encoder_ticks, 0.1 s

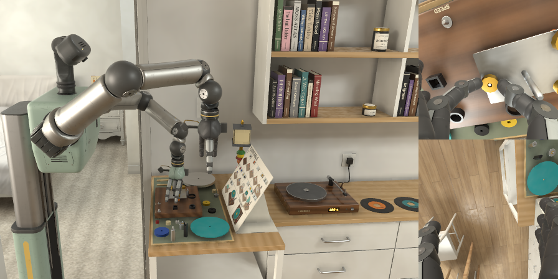R joints 133 25 -121 86 -84 38 52, 571 -199 453, 0 0 -100, 0 100 0, 126, tips 0 -75 145, 23 74 147, 0 74 147, -23 74 147. L joints 75 60 -100 107 -68 -12 28, 442 315 76, -1 -5 -100, 28 96 -5, 18, tips 0 21 144, 23 -87 141, 0 -15 146, -23 -86 140. Torso joints 830. Base. Camera 519 -1476 954, 4 95 -32, 100 -3 2
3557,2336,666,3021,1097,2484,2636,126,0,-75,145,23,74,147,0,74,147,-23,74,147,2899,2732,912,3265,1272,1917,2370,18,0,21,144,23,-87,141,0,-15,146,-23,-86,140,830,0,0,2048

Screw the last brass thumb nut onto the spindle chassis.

3557,2336,666,3021,1098,2484,2636,126,0,-75,145,23,74,147,0,74,147,-23,74,147,2897,2731,911,3265,1273,1916,2371,4,0,16,142,23,-81,144,0,-7,143,-23,-81,143,830,0,0,2048
